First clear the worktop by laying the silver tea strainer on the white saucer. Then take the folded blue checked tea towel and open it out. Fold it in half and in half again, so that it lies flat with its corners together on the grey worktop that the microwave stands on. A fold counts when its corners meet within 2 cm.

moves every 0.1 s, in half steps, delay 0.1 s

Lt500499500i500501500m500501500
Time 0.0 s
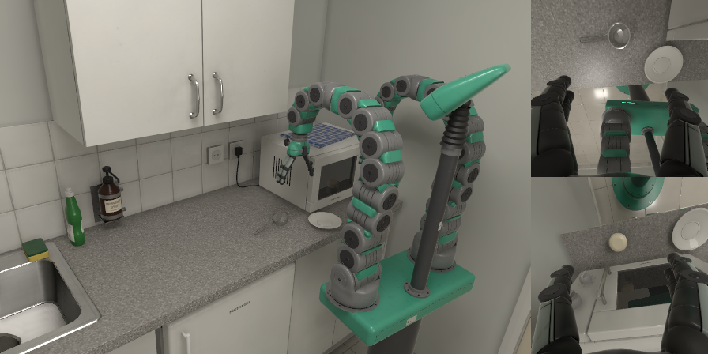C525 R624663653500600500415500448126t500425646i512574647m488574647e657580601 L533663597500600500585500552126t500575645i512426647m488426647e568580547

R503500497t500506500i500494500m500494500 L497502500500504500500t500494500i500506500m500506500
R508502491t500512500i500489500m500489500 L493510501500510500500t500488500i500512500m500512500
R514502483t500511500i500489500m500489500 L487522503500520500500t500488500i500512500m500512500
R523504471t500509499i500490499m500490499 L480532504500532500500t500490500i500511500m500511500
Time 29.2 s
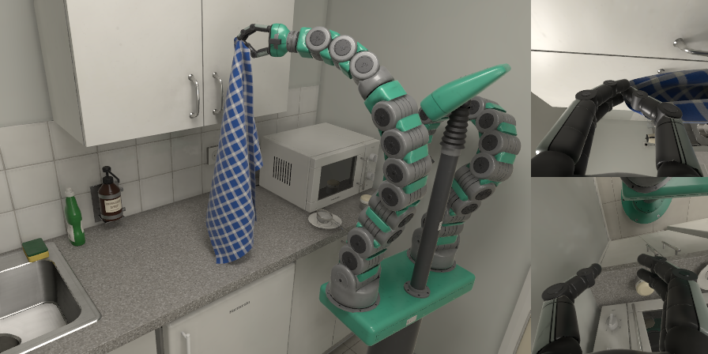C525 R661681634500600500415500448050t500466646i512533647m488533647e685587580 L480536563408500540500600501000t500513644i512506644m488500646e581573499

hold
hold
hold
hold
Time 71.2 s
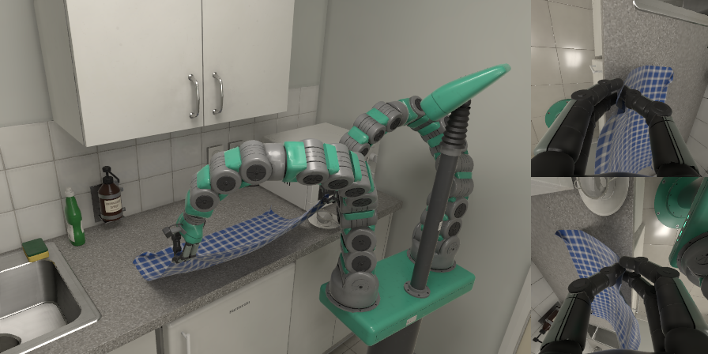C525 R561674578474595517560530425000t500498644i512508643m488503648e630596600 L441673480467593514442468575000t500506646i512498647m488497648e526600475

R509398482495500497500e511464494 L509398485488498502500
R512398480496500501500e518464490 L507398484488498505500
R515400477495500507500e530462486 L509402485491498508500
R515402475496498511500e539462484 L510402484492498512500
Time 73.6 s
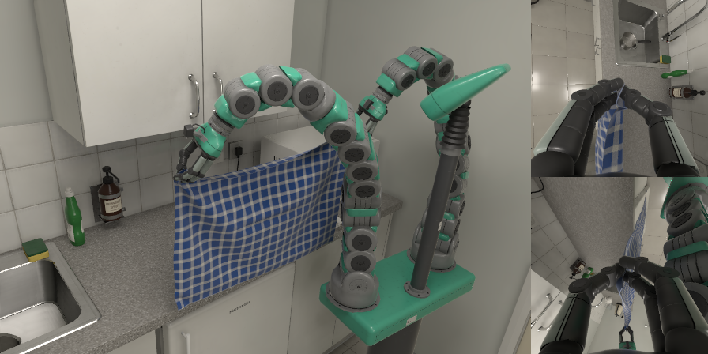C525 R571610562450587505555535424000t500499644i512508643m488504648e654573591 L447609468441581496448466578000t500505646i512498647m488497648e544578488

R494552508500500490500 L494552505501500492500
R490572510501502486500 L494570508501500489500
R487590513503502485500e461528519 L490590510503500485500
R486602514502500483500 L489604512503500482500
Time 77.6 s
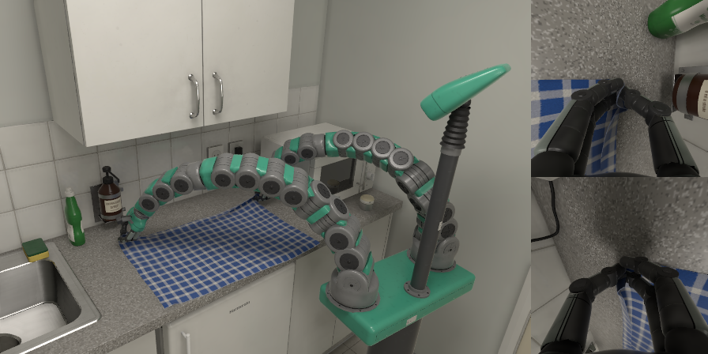C525 R498716657466587536555550433000t500500643i512508643m488504647e579634615 L374715564445581520452449572000t500505646i512498647m488497648e469634537

hold
hold
L500500500
hold
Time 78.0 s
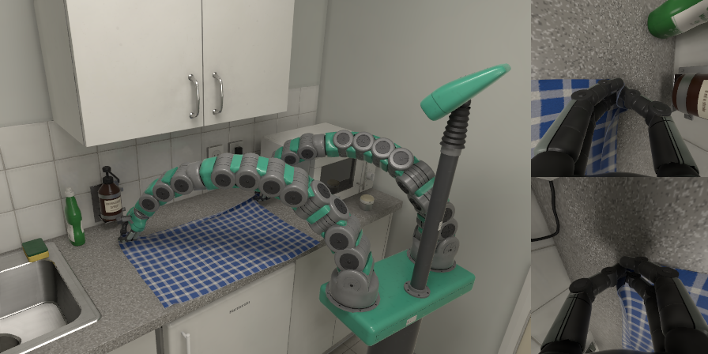C525 R498716657466587537555550433000t500500643i512508643m488503648e579634615 L374715564445581520452449572000t500505646i512498647m488497648e469634537

hold
hold
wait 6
R503492495 L503492495
R508480488 L508480491499500498500
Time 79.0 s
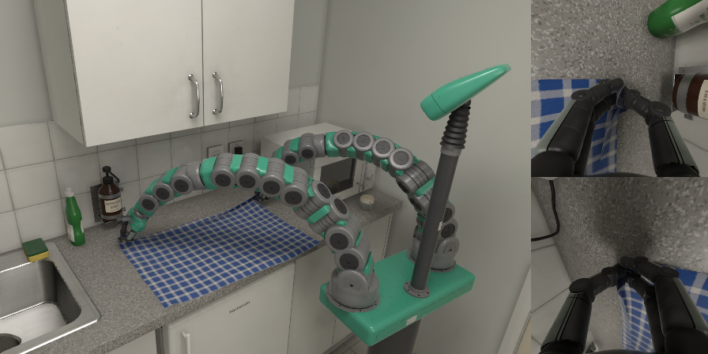C525 R498716657466587537555550433000t500500643i512508643m488503648e579634615 L374715564445581520452449572000t500505646i512498647m488497648e469634537

R515466480502500499500 L513466481
R520454474 L521454472496498498500
R528442464500502497500 L526442463493498498500
R536436455499502496500e536454484 L531436456492498496500
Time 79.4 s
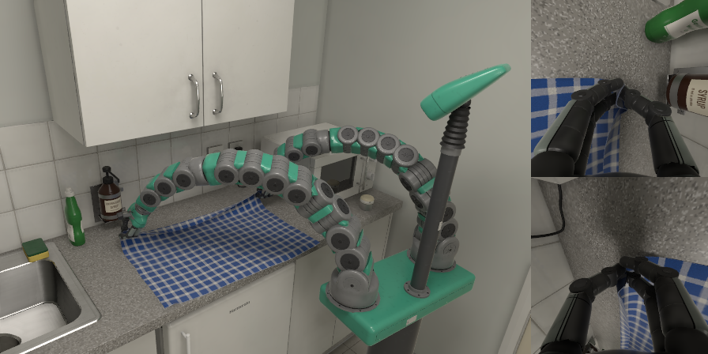C525 R501707651466586538555550433000t500500643i512508643m488503648e585625613 L378707559445582518451451572000t500505646i512498647m488497648e475626533

R541436446496500493500 L536434447493498495500
R544436440494500492500 L542440444494498492500
R549442434490502490500 L546444436492500491500
R553448428488502489500 L548446432494500489500
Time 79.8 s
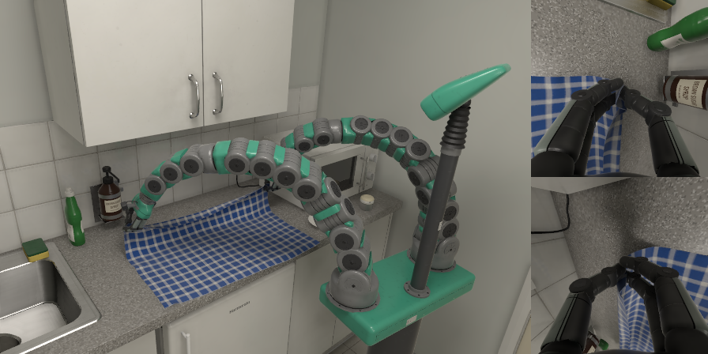C525 R510693639470588536556547432000t500500643i512508643m488503648e594615610 L386693547448584513449457574000t500505646i512498647m488497648e483614526

R556460426488500489500 L550460428493498488500
R554476424487500487500e532476489 L548472427493498488500
R554494424487500487500e526486494 L551490427494500487500e525484451
R553510426485500489500e522494495 L550508428494500484500e519492451
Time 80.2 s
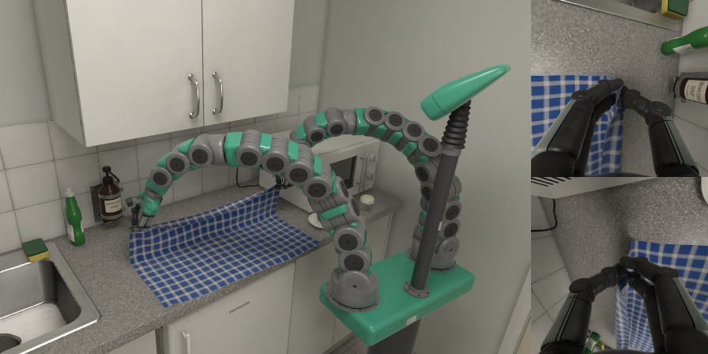C525 R521686625475592530559539429000t500500643i512508643m488504648e600609607 L396686533453588509446463575000t500505646i512498647m488497648e489609519

R554524427486500486500 L550524428494500484500e514498457
R556530426486500486500 L551532427494498484500
R554532424485500489500 L551534430496500483500
R553534426485500489500 L550532428496500485500
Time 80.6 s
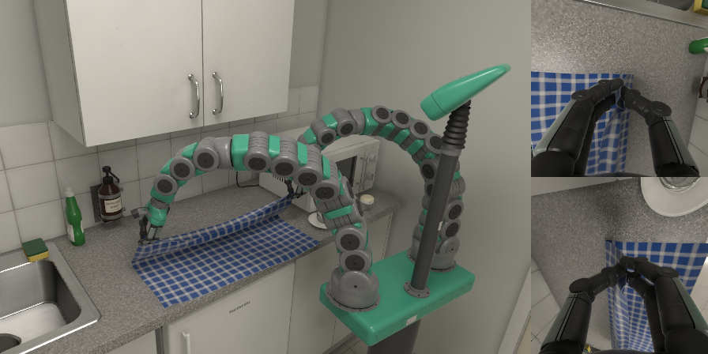C525 R534691607483597520562526426000t500500643i512508643m488504648e606608607 L409691516464593505442473577000t500505646i512498647m488497648e495608506

R551538430485500489500 L545532435497500487500
R545538438487500490500 L541536440497500487500
R538542445487500490500 L535542448495500488500
R531546456490500490500e492528509 L528546459495498491500
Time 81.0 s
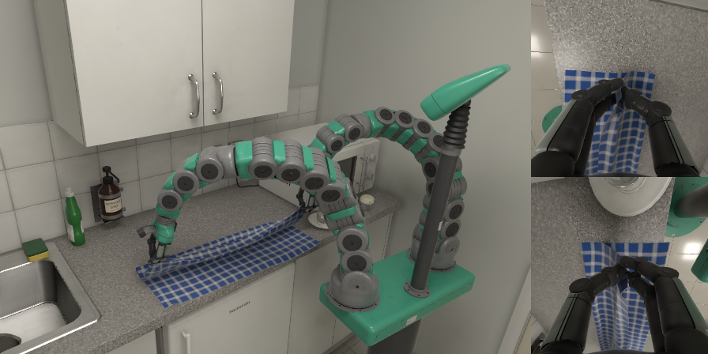C525 R545699592490599512563516424000t500500643i512508643m488504648e607611606 L419699502473596503440480577000t500505646i512498647m488497648e497610498

R525550467491500492500 L523550468496498493500
R520550471491500492500 L520552474498500494500
R518548475492500494500 L515546477499500496500
R515540480493500495500 L513538481499500496500
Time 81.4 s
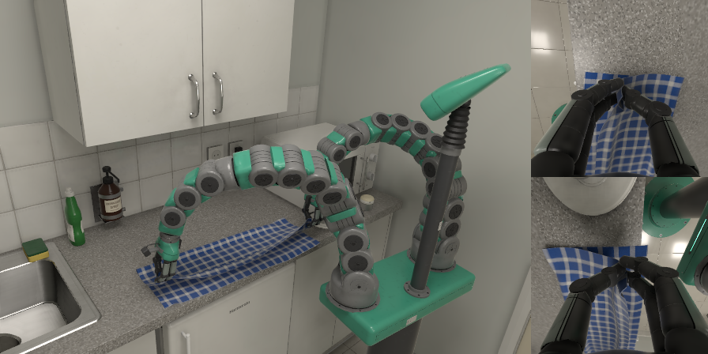C525 R549708586495600506564508423000t500500643i512508643m488504648e606615607 L423709495477597501438485577000t500505646i512498647m488497648e496613494

R510528487495500497500 L511528485
R506516492496500498500 L506518492499500498500
R502508496 L503508497
hold
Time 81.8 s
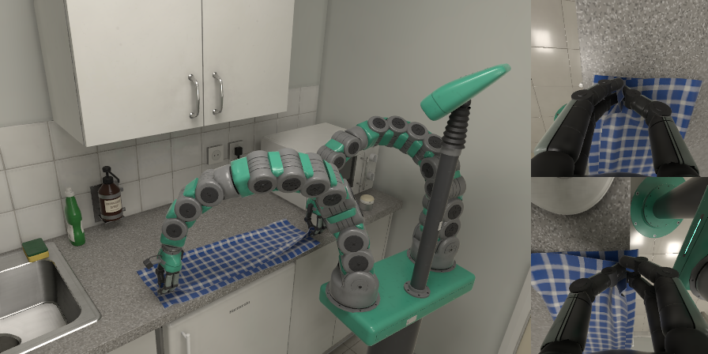C525 R552715582497600503564504423000t500500643i512508643m488504648e604619608 L425715492479598501438486577000t500505646i512498647m488497648e495615492

hold
hold
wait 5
R503506500 L500504500
R504512499 L502510499
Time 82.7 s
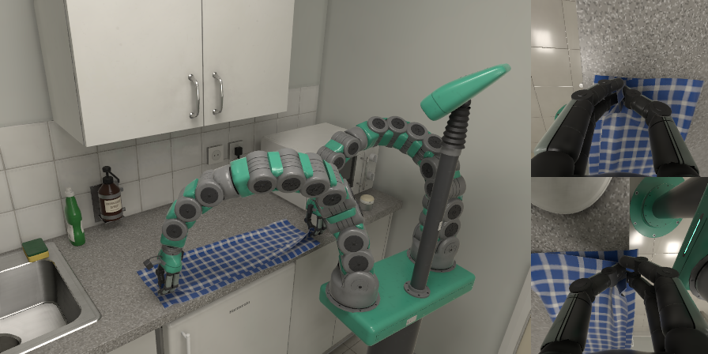C525 R552716582497600503564504423000t500500643i512508643m488504648e604619608 L426716492479598500438486577000t500505646i512498647m488497648e495616492

R504516499 L502516499
R504520499 L502520499
R504518499 L502516499
R504512499 L502512499
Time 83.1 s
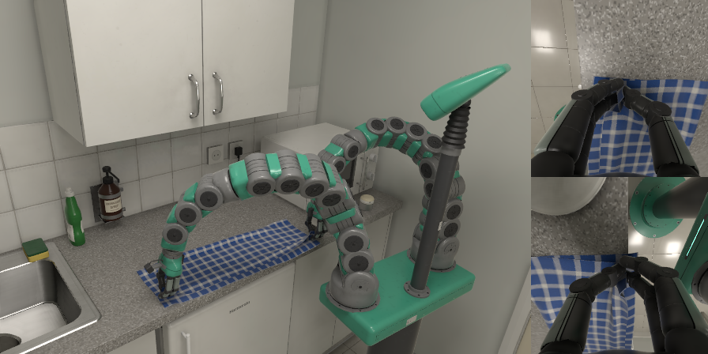C525 R553720582498600503564504423000t500500643i512508643m488504648e603621608 L426719492479598500438486577000t500505646i512498647m488497648e494617492

R502506499
hold
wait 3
Rm500484492 L502502499t500483491m500515492
R503500497t500502497i500503500m500493495 L502502496t500492494i500505496m500507495
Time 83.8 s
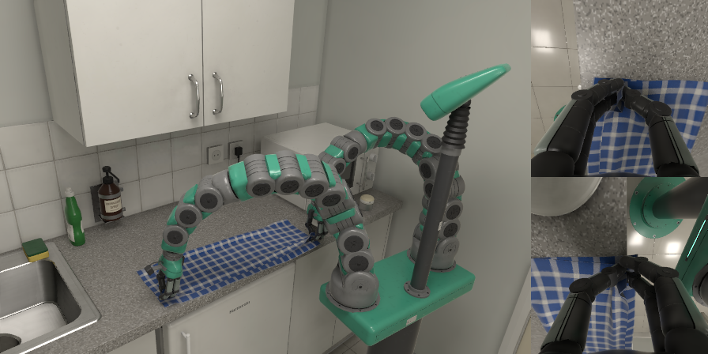C525 R553720582498600503564504423000t500500643i512508643m488504648e603621608 L426720492479598500438486577000t500505646i512498647m488497648e494618492

R505500496t500484502i500513503m500511499 L503500495t500510499i500487499m500488499
R503500495t500470503i500521503m500525499 L505500496t500524500i500473500m500475499
R503500495t500467504i500520503m500528500 L505500496t500527501i500472500m500472500
R503500495 L503500495m500480500
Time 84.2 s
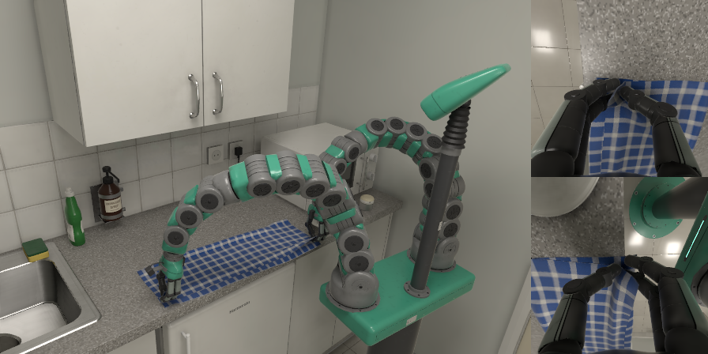C525 R554720581498600503564504423022t500481645i512522646m488517647e604621608 L427720491479598500438486577020t500519645i512482647m488483647e495618491

R503498495t500492500m500509500 L503500495t500508500i500491500m500491500
R503498495i500502500 L503498495
R505500496 L505498493
R505500496 L506500495
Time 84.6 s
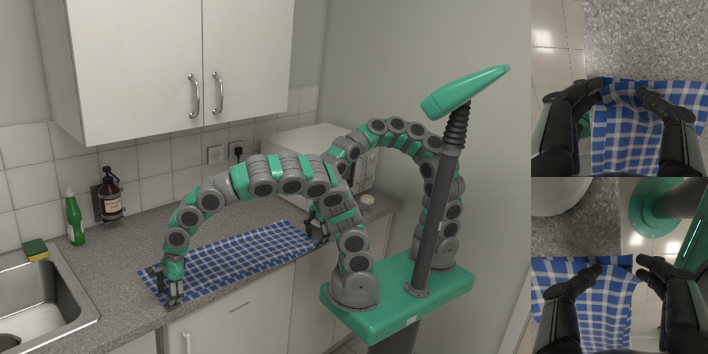C525 R555720580498600503564504423046t500467646i512531647m488531647e604620607 L427720490479598500438486577046t500532646i512469647m488469647e495617490

R503500495 L505500496
R503500495 L503500495
R505500493 L503500495
R505500493 L505500496
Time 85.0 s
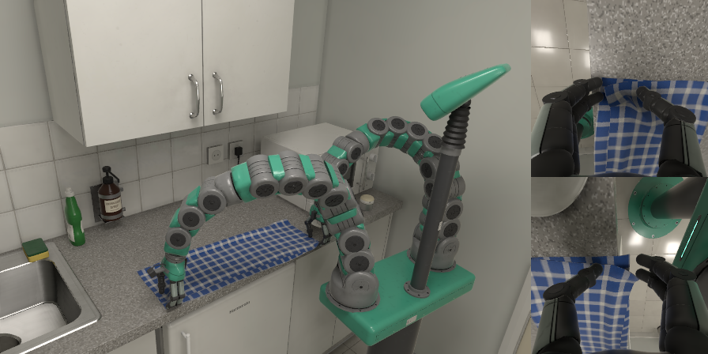C525 R556720579497600503564504423046t500467646i512531647m488531647e604620607 L429720489479598500438486577047t500533646i512469647m488469647e496617489

R503500495 L505500496
R505500496e501506504 L503500495
R505500496 L503498495
R503494495 L505492496
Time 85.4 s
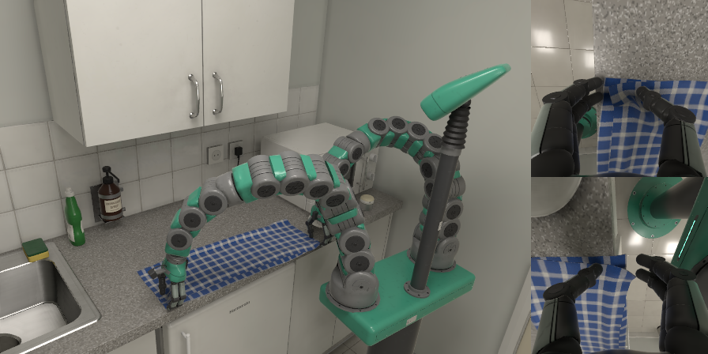C525 R556720578498600503564504423046t500467646i512531647m488531647e605620607 L429720488479598500438486577047t500533646i512469647m488469647e497617488

R503478495 L505478496
R505462496 L503462497
R503456497 L503458497
R502462499 L500462497
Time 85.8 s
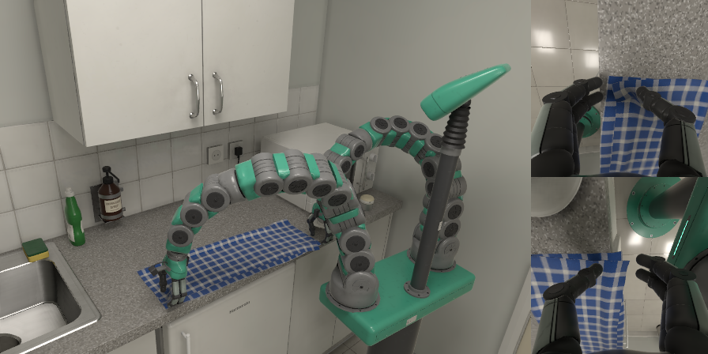C525 R558714577497600503564504423046t500467646i512531647m488531647e607617606 L430714487479598500438486577047t500533646i512469647m488469647e500613488

R500478500 L499478498
hold
hold
hold
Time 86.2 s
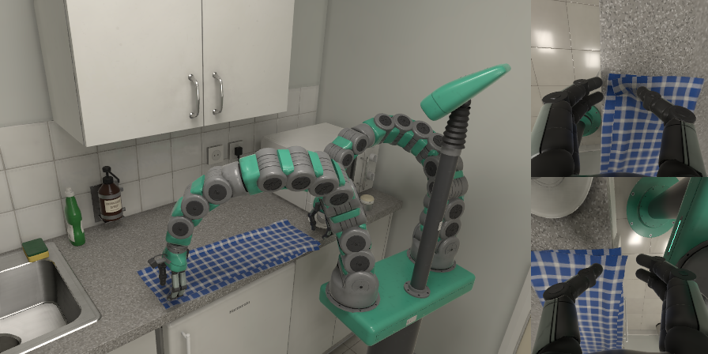C525 R558710577497600502564504423046t500467646i512531647m488531647e608616606 L430710487479598500438486577047t500533646i512469647m488469647e501612488

hold
R496508495 L505510493
R495518491 L510520490
R491526486 L516530484
R490532485 L519538482
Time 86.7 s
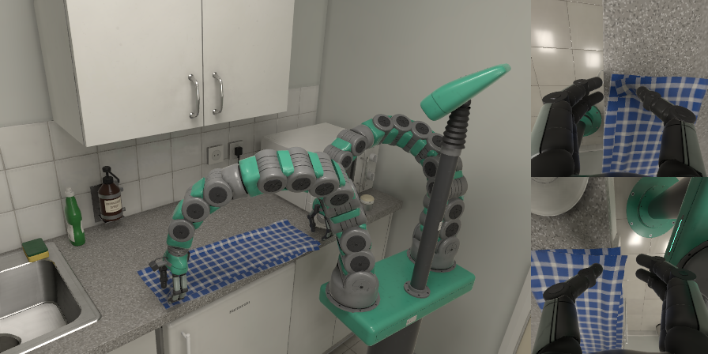C525 R557713575498600503564504423046t500467646i512531647m488531647e606617604 L432713485479598500438487577047t500533646i512469647m488469647e502613486

R493532488 L516538484
R496528493 L511532491
R497524497 L503524495
R499520498 L499520498
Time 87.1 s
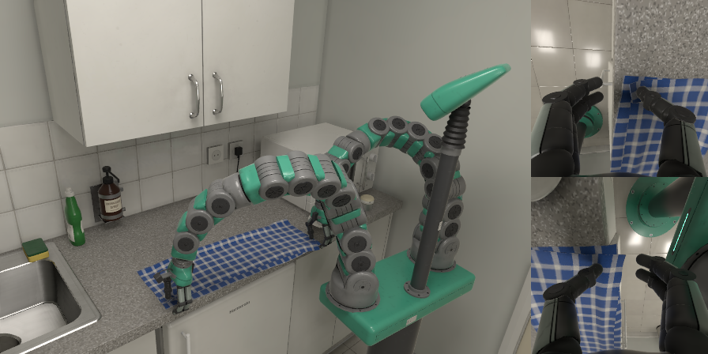C525 R555719573498600503564504423046t500467646i512531647m488531647e603619603 L435720483479598500438487577047t500533646i512469647m488469647e502616484

R500512500 L498514501
R501506502 L499506498
R502504506 L499502496
R505502509 L498502494
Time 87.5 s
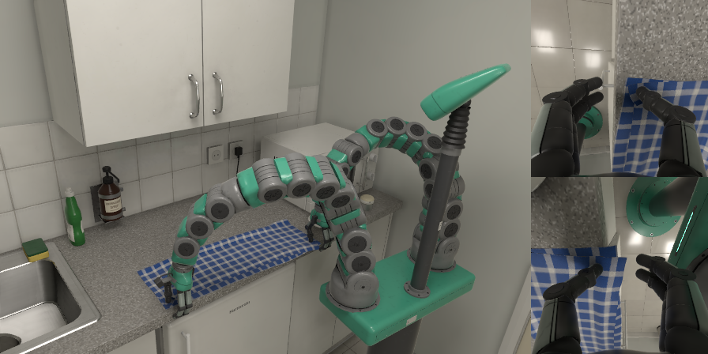C525 R555722573497600503564504423046t500468645i512531647m488531647e602620602 L435723482479598501438486577047t500532646i512469647m488469647e501618483

R506502511 L496502493t500499500
R507502512 L495502491
R507502515 L494502489
R507502512e506508516 L495502491
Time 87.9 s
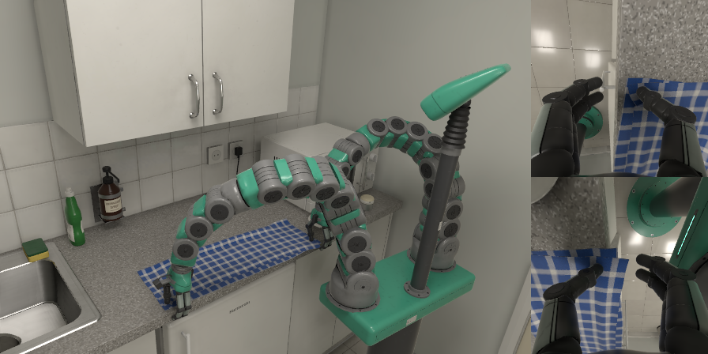C525 R556722575497600503564504423045t500468645i512531647m488531647e604620605 L434723480479598501438486577047t500533646i512469647m488469647e500618482

R506502511 L495502494
R504504507 L496502495
L497502497t500498500
hold
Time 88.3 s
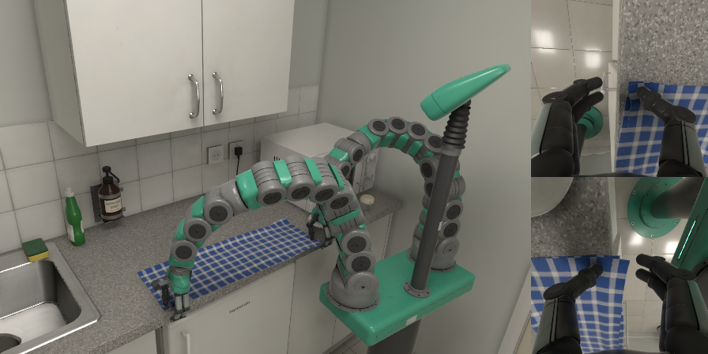C525 R557722577497600503564504423045t500468645i512531647m488531647e605621607 L433723479479598501438486577047t500533645i512469647m488469647e500619481

hold
R499500498511502507500
R495500497520502515500
R493502498517500514500
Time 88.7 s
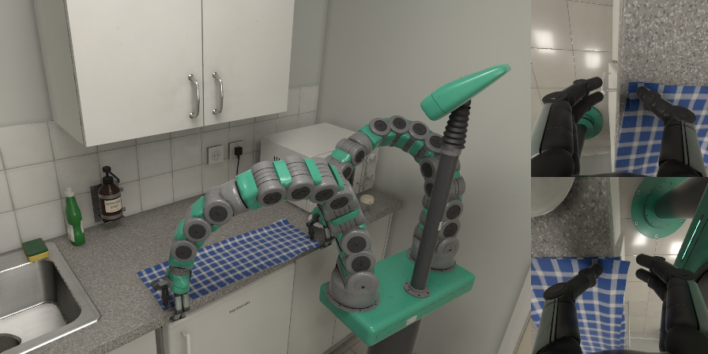C525 R557722577493599508563511423046t500468646i512531647m488531647e605619604 L433723479479598501438486577047t500532645i512469647m488469647e500619481

R490502500512500511500 Lt500498500
R489502506507500505500
R489502512
R489500515
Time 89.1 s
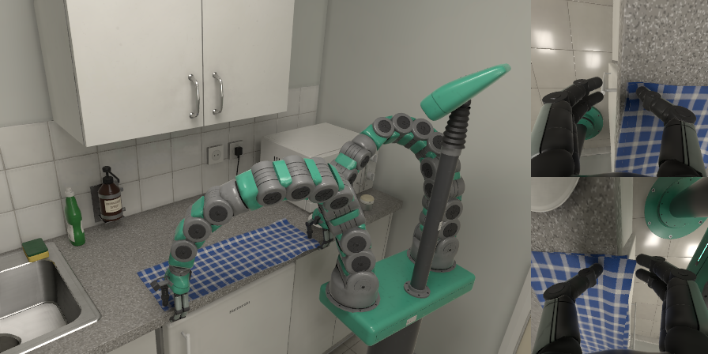C525 R554722578487598516562521424046t500468646i512531647m488531647e605615595 L433723479479598501438486577046t500532645i512469647m488469647e500619481

R490500513 L500502500
R492500509
hold
R499500498495500497500
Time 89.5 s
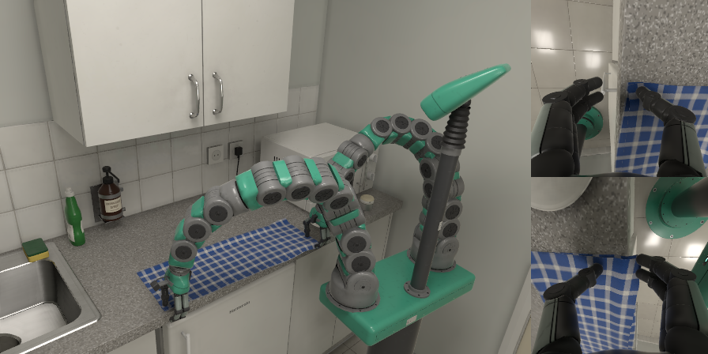C525 R552722581487598516562520424046t500468646i512531647m488531647e604616597 L433723479479598501438486577046t500532645i512469647m488469647e500619481

R503500497488500492500
R504500499485500489500
R503500497487500487500
R505502493
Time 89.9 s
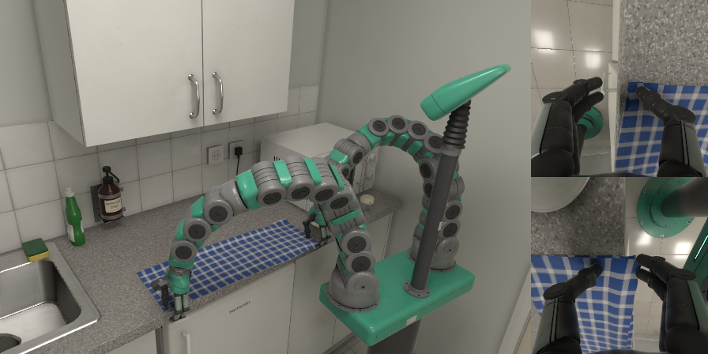C525 R553722580494600506563508423046t500467646i512531647m488531647e603620605 L433723479479598501438486577046t500532645i512469647m488469647e500619481

R510502490497500497500
R510504490t500502500
R510504490
R509504492
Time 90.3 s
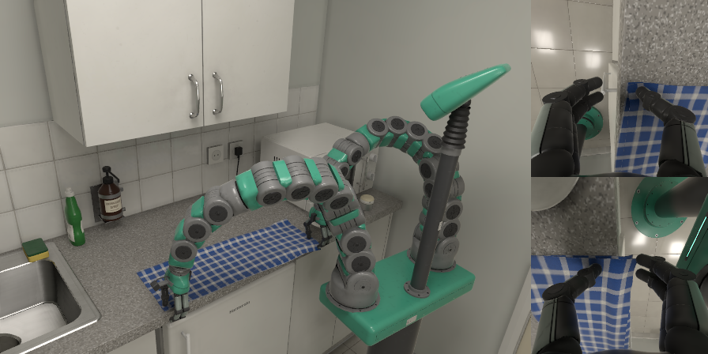C525 R554722578495600505563507423047t500466646i512531647m488531647e603620604 L433723479479598501438486577046t500532645i512469647m488469647e500619481

R506502495 L500500500
R503494497t500503500 L500492500
R503484500 L501482502
R503470500t500501500 L501468502t500501500
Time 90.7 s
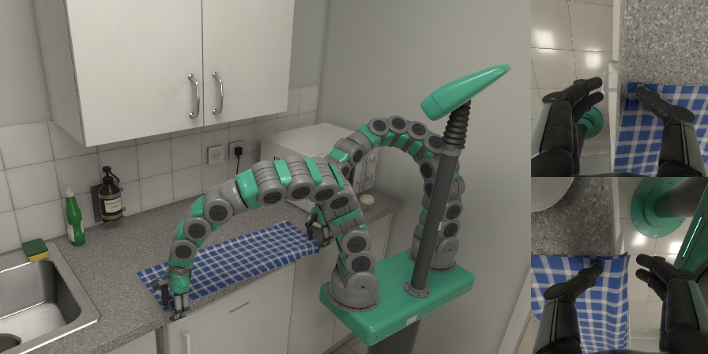C525 R555721577495600505563507423045t500468646i512531647m488531647e604619604 L433722479479598501438486577045t500531645i512469647m488469647e500618482

R502464499t500499500e512488505 L500462500
R499476498e508494504 L500474500
Re501498502
R500498500
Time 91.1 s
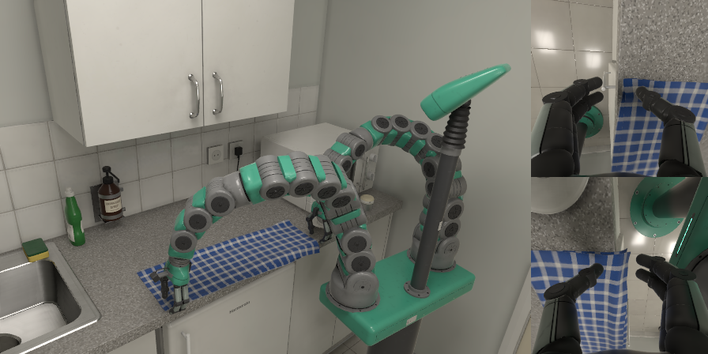C525 R556715577496600505563507423046t500468646i512531647m488531647e606617605 L433716479479598500438486577046t500532645i512469647m488469647e502615483

hold
L500500500
hold
R498498501500506500500t500495500i500505500m500505500 L501496504t500498500i500502500m500501500
R498494501498514501500t500489500i500511500m500511500 L504488515t500493499i500506499m500505499
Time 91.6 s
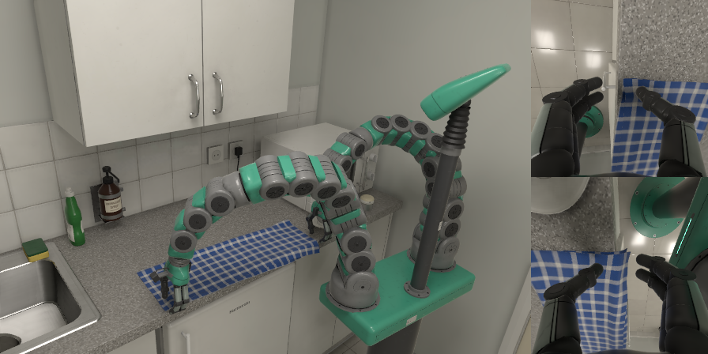C525 R556715577496600505563507423046t500468646i512531647m488531647e606617604 L433715479479598500438486577046t500532645i512469647m488469647e502615483

R498488501500530503500t500484500i500516500m500515500 L507474531t500498500i500502500m500502500e513484515
R497480503500548503500t500482500i500518500m500518500 L511458545t500492499i500506499m500507499
R497476503497558503500t500482500i500518500m500518500 L514450558t500501500i500500501m500500501
R497476503495564504500t500482499i500518499m500519499 L521448566i500499500m500499500
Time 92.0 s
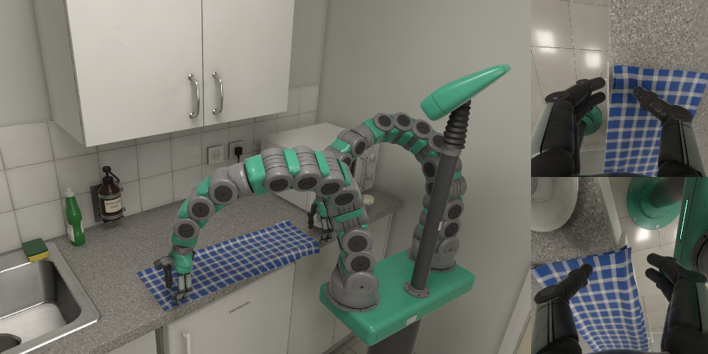C525 R555712577496600505539507408081t500450646i512549647m488548647e607614603 L435709487479598500438486577035t500526645i512473646m488474646e505611486

R500480503495568507500e512480495 L528454575500502497500i500498500
R500486503492568506500 L540466586501502494500m500499500
R500488503491566508500i500503500 L550476596499502493500
R498490501490566510500t500499500m500501500 L555480602501504494500
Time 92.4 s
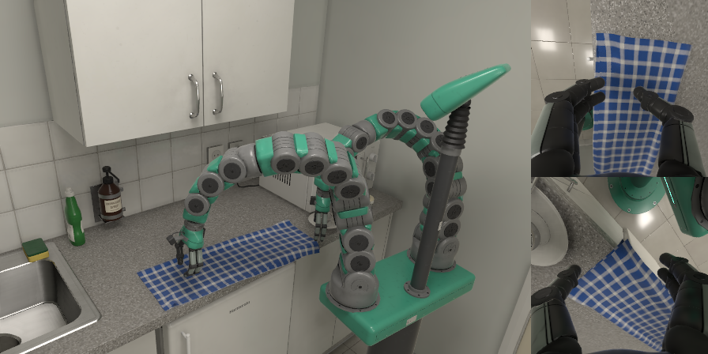C525 R555707578493600503484502401111t500435645i512563646m488564646e610609601 L444699507481598499438488578040t500528645i512472646m488472647e513601502

R498494501489568512500 L561486605502504493500
R500494503489568512500 L562488607502504490500e531480560
R500494503487566513500 L562486607501504492500e531482560
R503494503486566511500 L560486608501504492500e531484563
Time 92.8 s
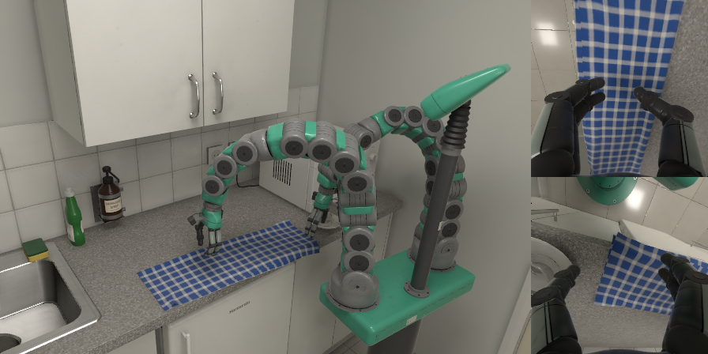C525 R554706578486599501443493418112t500435645i512564647m488564646e613605599 L455696527484599500440491579040t500528645i512472646m488472647e519597513

R500494503488568510500 L562488607501504492500e529486567
R500494503489568512500 L562490607501504492500e528488565
R498496501487564513500 L566494606502504490500
R498500501487562513500 L571500605503504487500
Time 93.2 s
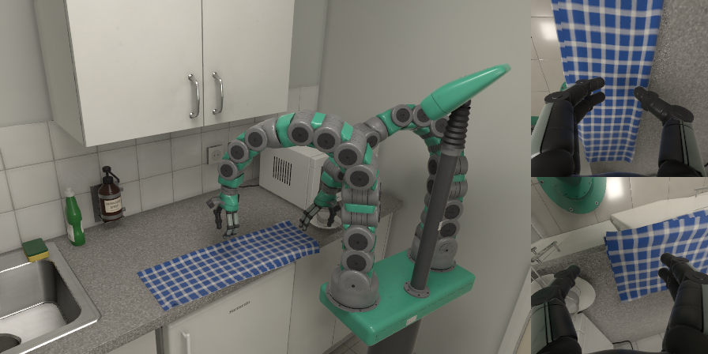C525 R554705579477597502409479463112t500435645i512564647m488564646e620600592 L471694552490599500442494581040t500528645i512472646m488472647e528593531

R497504500487558513500 L577510600504504483500
R496508501487554513500 L583522598506506479500
R493512501489552515500 L586528598507506476500e495512541
R496514501489552515500 L586528598507506476500e499514552
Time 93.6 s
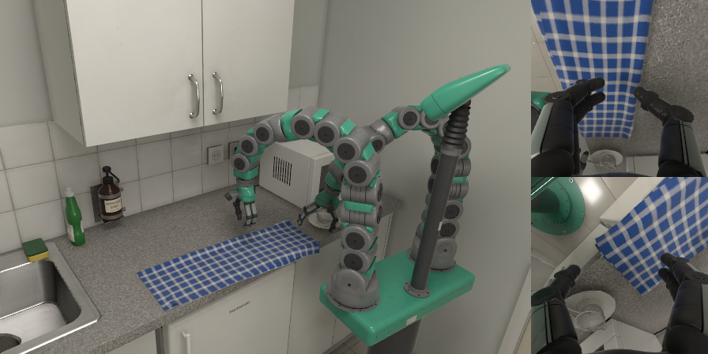C525 R553706579469595505405468506112t500435645i512564647m488564646e622599582 L489698574503600502444500583040t500528645i512472646m488472647e531594543

R497514500489552515500 L587528597507506476500e503514560
R493510501489552515500 L589530595508504475500e499518558
R494510502490550513500 L586532592508504478500e504520564
R494512499490546513500 L581532586506504482500
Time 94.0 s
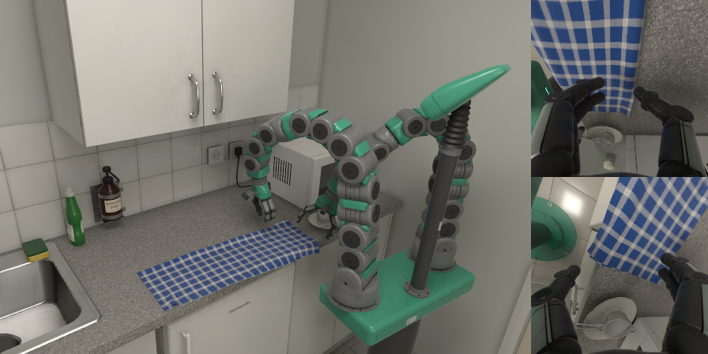C525 R551709579462592511419461544112t500435645i512564647m488564646e623600570 L508704594519598506448505585040t500528645i512472646m488472647e533598557

R499516498492538512500 L576534577504504486500
R500516500495532509500 L569536565504502492500e520520553
R500518500496526508500 L556540550e528522550
R500524497497518505500 L542542535e517522540
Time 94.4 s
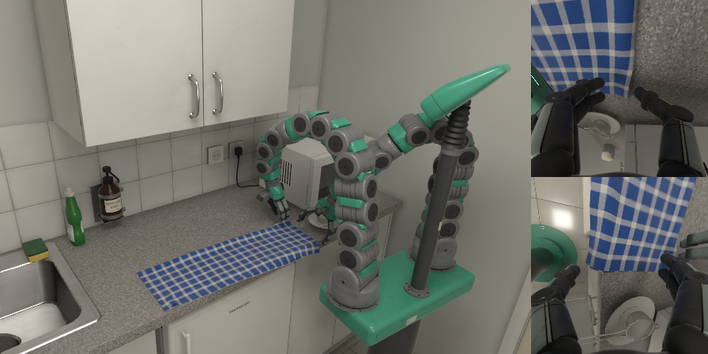C525 R551712579459589517436458565112t500435645i512564647m488564646e622603560 L523712608525597507450507586040t500528645i512472646m488472647e538602570

R500528497497510503500 L525542521e503522526
R500528500 L512538508
R498528501501502502500 L503528503
R500526500 L500516503
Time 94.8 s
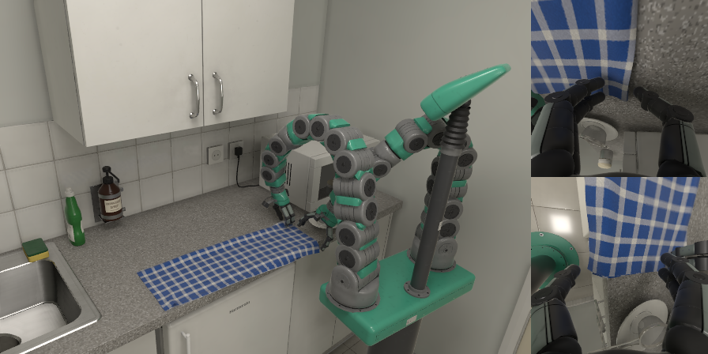C525 R551719579458589518440458568112t500435645i512564647m488564646e619607558 L526720611525596507450507586040t500528645i512472646m488472647e537606574

R501524502500500500500 L498508504
R501522502 L495504507
R498520501 L492504509t500501501i500501500
R498518501 L492502512t500502501
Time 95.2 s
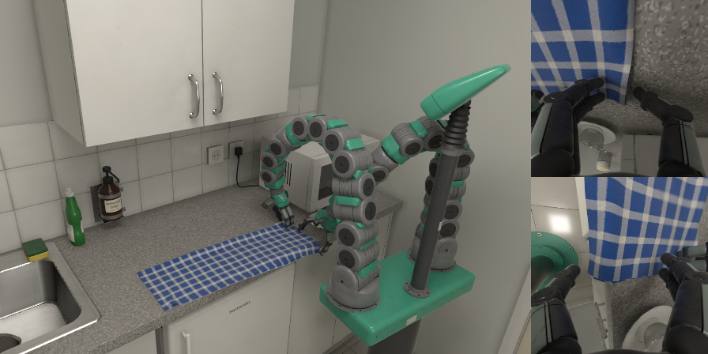C525 R551723580458589519440458568112t500435645i512564647m488564646e616610557 L525721612525596507450507586039t500527645i512470646m488472647e536607575

R498516501 L492502512t500503501
R498512501 L494504508t500504501i500503500
L495504504
R501502502 Lt500505501
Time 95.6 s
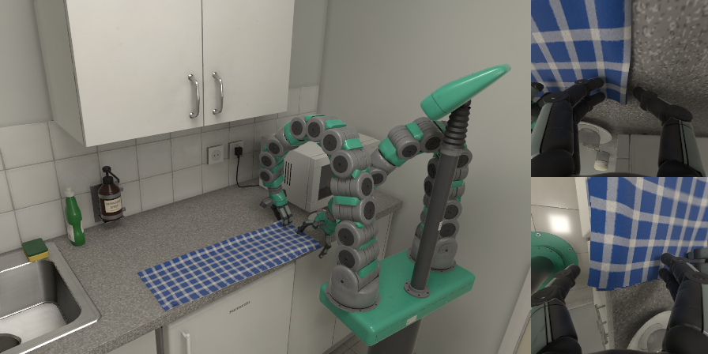C525 R550726580458589518440458568112t500435645i512564647m488564646e614612557 L524721614525596507450507586038t500527645i512471646m488472647e535608576

hold
hold
Lt500505502i500503501
R496500501t500506500i500495500m500494500 L502504499t500497501i500505500m500505500
R491500505 L503504497499500498500t500496501
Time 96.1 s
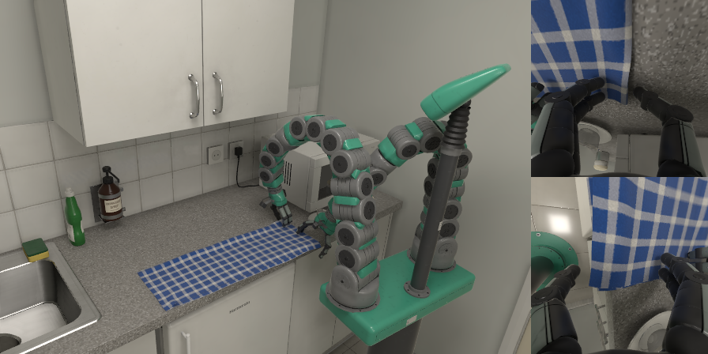C525 R550726580458589518440458568112t500435645i512564647m488564646e614612557 L524721614525596507450507586039t500528645i512472647m488472647e535608576

R488500510i500495500m500494500 L503504495t500495500i500506500m500505500
R487500513t500502500i500495500m500494500 L505504493t500494500i500505500m500505500
R489500515t500502500i500495500m500494500 L505504493497502497500t500494500i500505500m500505500
R490500513i500495500m500494500 L505504493495502497500t500494500i500505500m500505500
